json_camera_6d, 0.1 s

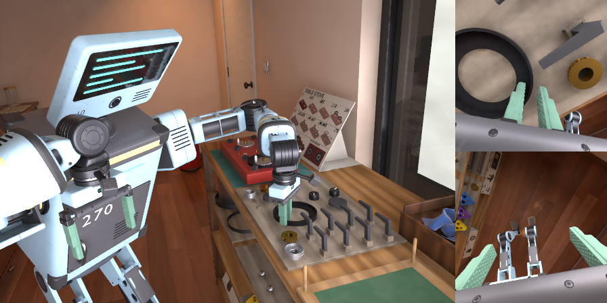R -239 166 696, 8 94 33, -60 31 -74, 110. L 171 198 1048, 7 94 34, -56 32 -77, 19. Base. Camera 1479, -8 -94 -33
{"right": {"position": [-0.239, 0.166, 0.696], "rotation": [0.795, 0.143, -0.590, -0.602, 0.312, -0.736], "gripper": 0.110}, "left": {"position": [0.171, 0.198, 1.048], "rotation": [0.827, 0.130, -0.547, -0.558, 0.318, -0.767], "gripper": 0.019}, "base": [0.000, 0.000, 0.000]}

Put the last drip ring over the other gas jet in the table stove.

{"right": {"position": [-0.240, 0.166, 0.696], "rotation": [0.795, 0.143, -0.590, -0.601, 0.312, -0.736], "gripper": 0.110}, "left": {"position": [0.171, 0.202, 1.049], "rotation": [0.826, 0.123, -0.550, -0.557, 0.319, -0.767], "gripper": 0.019}, "base": [0.000, 0.000, 0.000]}
